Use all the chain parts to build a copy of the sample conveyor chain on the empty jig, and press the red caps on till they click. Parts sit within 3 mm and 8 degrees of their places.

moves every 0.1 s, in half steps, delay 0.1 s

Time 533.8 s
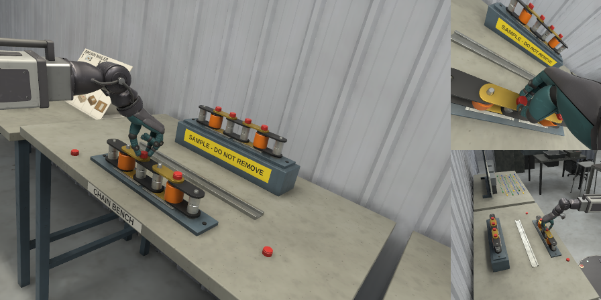C521 R461595459500600500580500560016t515530622i523561622m506561622r492529564l483531556e424547422

hold
hold
R502504500t500509497i500496499m500495498r500500499
R500492502t500501500i500501500m500501500r500500501l501500500
R484474512500504500500t500499500r499500500l500500499
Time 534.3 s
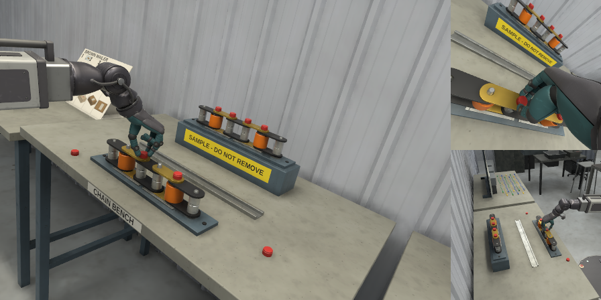C521 R461595459500600500580500560016t515530622i524561622m506561622r492529565l483531556e423547422

R462458524500510500500t500499500r500500499l499500500
R430468540500514500500t500498500i500502500m500501500r500501500l500500501
R408490552500516500500t500495500i500506500m500506500r500501505l500499505
R396504554500518500500t500493500i500510500m500510500r500501506l500500506
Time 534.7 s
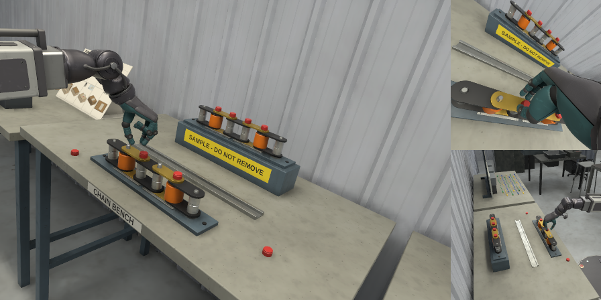C521 R450589465500600500585500553019t515529622i523563622m506563623r492529565l483531556e410542429

R394508554500518502500t500490500i500512500m500512500r500500504l499501510
R394508552500516502500t501489500i500513500m500512500r500500506l500501507
R394508548500516502500t501489500i500512500m500512500r500500505
R392512546500516502500r499500504l500501502
